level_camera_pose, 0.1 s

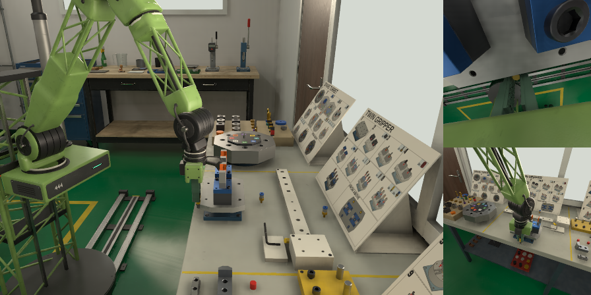R -76 512 902, 0 100 -1, -3 -1 -100, 11. Camera 535, 0 35 94, 100 0 0
R481628475500600499497499400011

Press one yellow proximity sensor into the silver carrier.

R481626475500600499497499400007
